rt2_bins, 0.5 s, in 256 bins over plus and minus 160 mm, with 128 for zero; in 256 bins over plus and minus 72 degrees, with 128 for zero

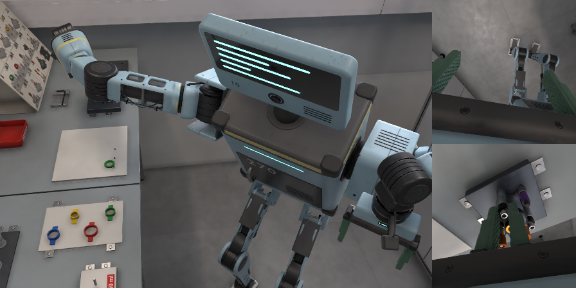R 54 -805 88, -14 15 -98, -89 -46 6, 13. L 319 292 244, 0 0 -100, 0 -100 0, 110. Base. Camera 909 260 951, -65 -38 -66, -53 85 3

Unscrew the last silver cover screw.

0 129 129 128 132 124 156 254 128 128 128 128 128 128 0 128 128 128
